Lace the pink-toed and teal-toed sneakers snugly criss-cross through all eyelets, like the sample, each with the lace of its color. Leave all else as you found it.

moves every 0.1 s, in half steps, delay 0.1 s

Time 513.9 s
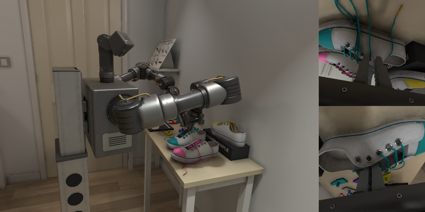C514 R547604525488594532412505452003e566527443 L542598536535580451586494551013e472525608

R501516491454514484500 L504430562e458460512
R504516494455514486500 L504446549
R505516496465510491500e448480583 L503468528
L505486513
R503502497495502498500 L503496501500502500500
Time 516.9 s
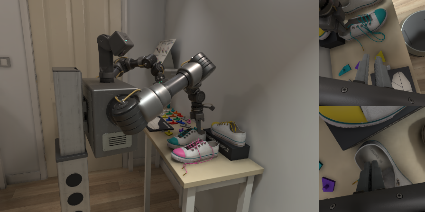C514 R563605533517598508514506401002e545509470 L513566566529581449406535502013e434518622

R503496508485402482500e497496499 L467476520474428547500
R499494511483402482500e493494504 L472482518479442539500
R496494514482400483500e492496507 L479488513486460528500
R497492516480400484500e492498509 L489492506494480515500
R497492516480400484500e492500509 L496496501498492505500
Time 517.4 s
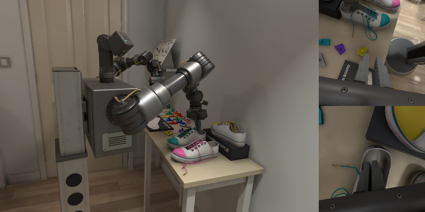C514 R563604535522597512582488444002e544508471 L506561570527582449411501454013e427518623

R494492519478402486500e493504511
R489492523478408486500e485500518
R476496540480420492500e479510532
R459502554487436498500e478524541
R442524560498452511500e500544530
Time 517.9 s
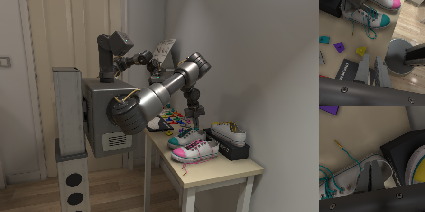C514 R560602542522597512595476517002e541508475 L506561570527582449412500452013e427518623

R433544550508464523500e518550511
R422544539512464530500e530548496
R413534530512454534500e528540490
R405520524512444536500 L501500497
R403514520512438534500
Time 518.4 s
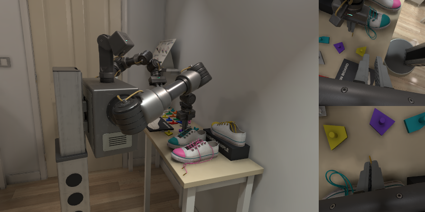C514 R542610552496598522586492550002e544519478 L506561570527582449412500452013e427518623

R403510520515436533500
R408512516519438531500
R446518504513454521500
R487528487504472507500
R520534478497488492500
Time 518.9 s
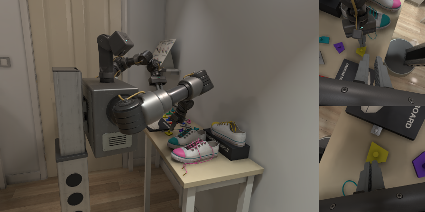C514 R523614555464591523555501583002e547527478 L506561570527582449412500452013e427518623

R530536477494496487500
R526532483494500487500
R514526491495502491510
R505516496
hold
